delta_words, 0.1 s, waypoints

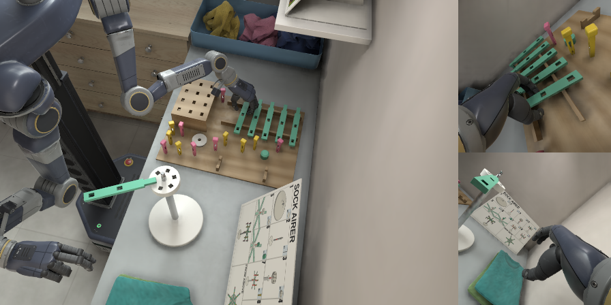R -331 847 189, 56 81 -17, 82 -57 0, 70, tips 15 4 125, 24 89 126, 6 89 125, -10 40 66, -21 39 60. L 87 1072 837, 0 100 0, -97 0 25, 34, tips 15 -22 124, 24 -71 126, 7 -71 126, -10 -40 66, -21 -39 60. Base. Camera 1893, 3 86 51, 100 -3 0

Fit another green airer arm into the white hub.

R right 0 tipaway 0 open 1t500499500i500500500m500500500r500500499l499501499 L down 1 close 1t500500500m500500500r500499500l500500500 B501500500
